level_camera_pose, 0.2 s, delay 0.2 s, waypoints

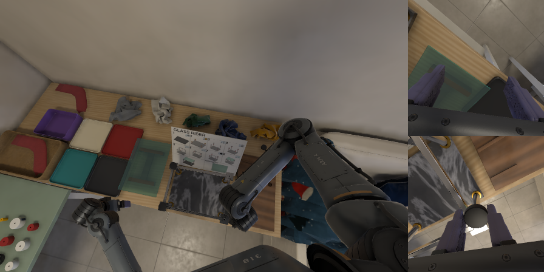R 127 768 -50, -1 100 0, 87 1 -49, 36. L -420 823 -37, 0 100 0, -96 0 -30, 94. Base. Head -17 68. Camera 1027, 0 92 38, 100 0 0
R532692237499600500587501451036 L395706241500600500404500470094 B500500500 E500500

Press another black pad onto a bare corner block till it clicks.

R525696230500600500589500455026 E502500
